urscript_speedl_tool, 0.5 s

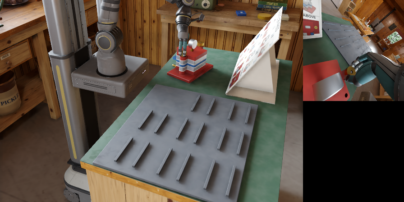R 134 534 1196, 0 100 -1, -20 0 -98, 22, tips 16 21 104, 19 56 105, 3 56 105. Base. Camera 657, 0 55 84, 100 1 0

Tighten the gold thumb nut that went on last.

speedl(in_tool([0.001, 0.000, 0.000, 0.00, 0.00, 0.00]), a=5)
rq_move(234)
set_thumb([-0.001, -0.002, 0.003])
set_index([0.000, 0.000, 0.000])
set_middle([0.000, 0.000, 0.000])
set_base([0.000, 0.000, 0.000])
